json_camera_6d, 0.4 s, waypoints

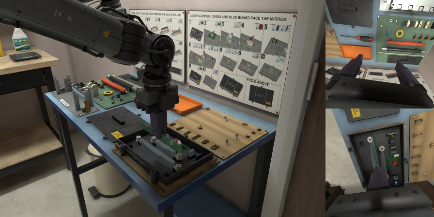R -9 60 626, 4 91 42, 78 -29 55, 3. L -158 -255 935, 20 85 49, -53 -34 78, 94. Base. Camera 385, -3 -91 -41
{"right": {"position": [-0.009, 0.060, 0.626], "rotation": [-0.622, -0.306, 0.721, 0.782, -0.286, 0.553], "gripper": 0.003}, "left": {"position": [-0.158, -0.255, 0.935], "rotation": [-0.828, 0.413, -0.380, -0.525, -0.335, 0.782], "gripper": 0.094}, "base": [0.000, 0.000, 0.000]}

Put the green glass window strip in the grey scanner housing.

{"right": {"position": [-0.041, 0.085, 0.603], "rotation": [-0.621, -0.305, 0.722, 0.783, -0.286, 0.553], "gripper": 0.000}, "left": {"position": [-0.158, -0.255, 0.935], "rotation": [-0.828, 0.413, -0.379, -0.526, -0.336, 0.782], "gripper": 0.094}, "base": [0.000, 0.000, 0.000]}
